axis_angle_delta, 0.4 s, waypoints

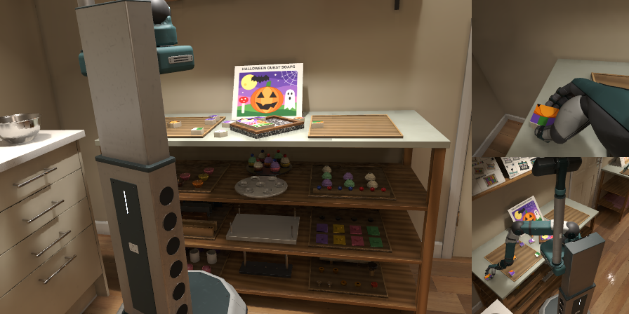R 330 572 22, -25 62 -75, 95 31 -6, 39, tips 15 19 124, 21 73 125, 4 74 125. Base. Camera -831 -954 402, 77 56 -31, 57 -82 -6

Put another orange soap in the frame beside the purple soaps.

position: 0.0 0.0 3.5; rotation: -0.32 -0.44 -0.84 0.2; gripper: 2.4; thumb: 0.0 0.6 -0.1; index: 0.0 -0.3 0.0; middle: 0.0 -0.2 -0.1
base: 0.0 0.0 0.0
